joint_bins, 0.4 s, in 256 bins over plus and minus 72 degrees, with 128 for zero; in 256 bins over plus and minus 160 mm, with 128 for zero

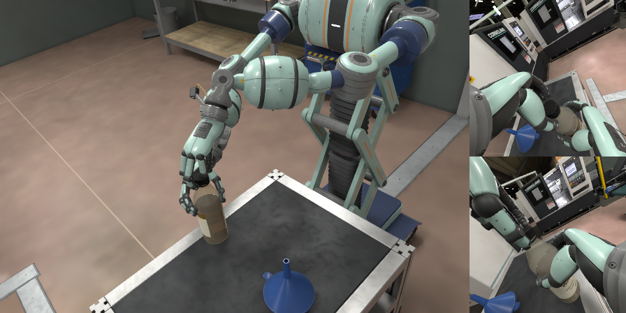R joints 70 3 -73 48 32 -21 109, 792 112 122, 30 85 -43, 94 -33 0, 59, tips 15 11 124, 21 84 125, 4 85 125, -13 85 121. L joints 91 9 -76 48 45 -75 58, 791 110 213, 11 3 -99, -94 -32 -11, 53, tips 15 -12 124, 23 -81 125, 6 -81 125, -10 -40 66. Torso joints 455. Camera 1110 696 772, -46 -64 -62, -74 66 -13

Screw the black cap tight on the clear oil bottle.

128 128 128 128 128 128 128 117 127 128 128 128 128 128 128 128 128 128 128 128 128 128 128 128 128 128 128 141 128 128 128 128 128 128 128 128 128 128 128 128 128
